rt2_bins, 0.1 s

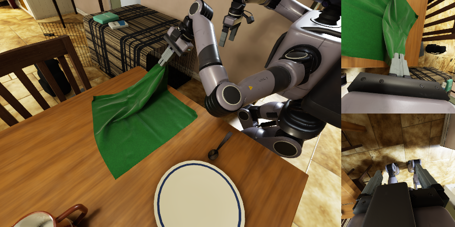R 403 18 889, 0 0 -100, 0 -100 0, 94. L 437 475 929, 38 39 -84, 92 -5 40, 2. Camera 40 888 1278, 42 -51 -75, -73 -68 6

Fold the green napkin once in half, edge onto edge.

0 128 128 128 128 128 128 0 116 128 126 122 125 139 243
